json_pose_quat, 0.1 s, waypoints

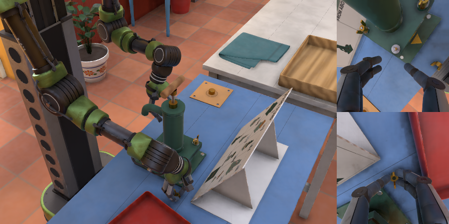R 576 -128 778, 0 0 -100, -42 -91 0, 8, tips 0 -13 145, 12 11 146, -12 13 146. L 396 89 875, 40 -9 -91, -84 -42 -33, 48, tips 0 33 145, 12 -32 146, -12 -32 147. Base. Camera 953 -737 1737, -43 64 -64, 84 55 -1
{"right": {"position": [0.576, -0.128, 0.778], "rotation": [0.001, 0.976, -0.217, 0.000], "gripper": 0.008, "thumb": [0.000, -0.013, 0.145], "index": [0.012, 0.011, 0.146], "middle": [-0.012, 0.013, 0.146]}, "left": {"position": [0.396, 0.089, 0.875], "rotation": [0.074, -0.821, 0.531, -0.198], "gripper": 0.048, "thumb": [0.000, 0.033, 0.145], "index": [0.012, -0.032, 0.146], "middle": [-0.012, -0.032, 0.147]}, "base": [0.000, 0.000, 0.000]}

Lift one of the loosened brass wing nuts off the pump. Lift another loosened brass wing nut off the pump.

{"right": {"position": [0.576, -0.129, 0.778], "gripper": 0.000, "thumb": [0.000, -0.007, 0.142], "index": [0.012, 0.006, 0.144], "middle": [-0.012, 0.006, 0.144]}, "left": {"position": [0.393, 0.086, 0.872], "rotation": [0.086, -0.779, 0.583, -0.214], "index": [0.012, -0.033, 0.146]}}
